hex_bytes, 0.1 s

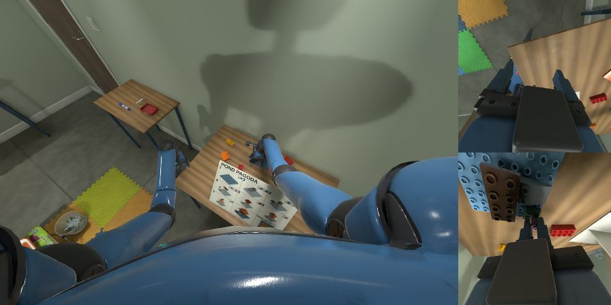R 152 904 512, -30 95 1, -4 0 -100, 14. L -289 827 402, 0 100 -1, 85 0 53, 84. Base. Camera 1704, 0 85 53, 100 0 0

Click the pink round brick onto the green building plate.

8037FF807800800800ED58008008008008008001A5800800800
